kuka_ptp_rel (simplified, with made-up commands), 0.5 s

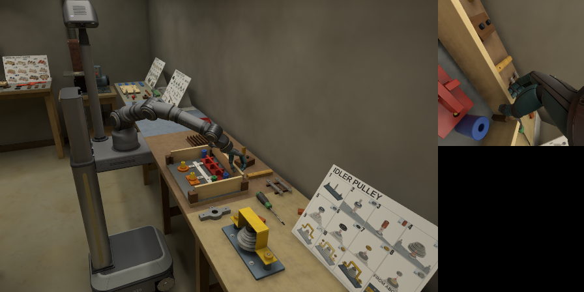R joints 65 60 28 54 -2 36 -62, 496 -467 92, -1 -28 -96, 100 1 -1, 23, tips 13 21 105, 17 57 105, 4 57 105. Torso joints 582. Base. Camera -86 -1513 765, 38 82 -42, 91 -41 2

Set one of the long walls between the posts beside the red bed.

GRIP(11.8)
SET_thumb({thumb_x -0.2, thumb_y 5.5, thumb_z 0.6})
SET_index({index_x 0.0, index_y -6.0, index_z 0.0})
SET_middle({middle_x -0.4, middle_y -6.2, middle_z 0.7})
